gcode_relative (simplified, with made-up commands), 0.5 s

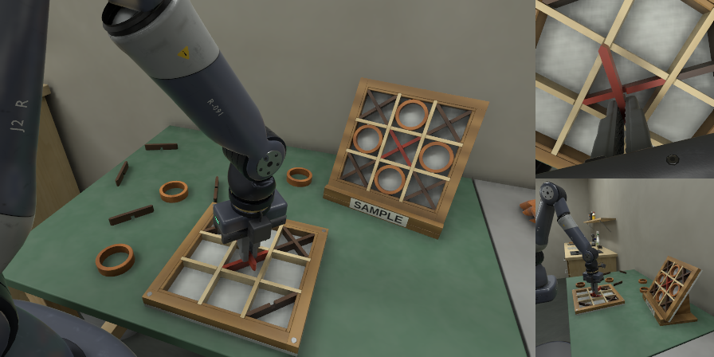R 388 -151 55, 6 8 -100, 72 -70 -1, 6. Base. Camera -3 -308 506, 78 25 -57, 32 -95 2

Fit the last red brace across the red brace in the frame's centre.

G91 G1 X-0.1 Y-0.7 Z-2.1 A0.0 B0.0 C0.0 S0.0
